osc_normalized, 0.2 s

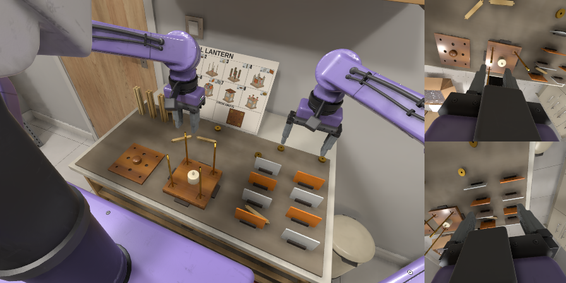R 515 -217 217, 0 0 -100, 0 -100 0, 94. L 443 103 220, 1 -1 -100, -1 -100 1, 40. Base. Camera 39 -136 626, 65 26 -71, 40 -92 3

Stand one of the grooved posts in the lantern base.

[0.000, 0.000, 0.000, 0.000, 0.000, 0.000, -1.00, 0.147, 0.133, -0.006, 0.000, 0.000, 0.000, 0.15, 0.000, 0.000, 0.000]
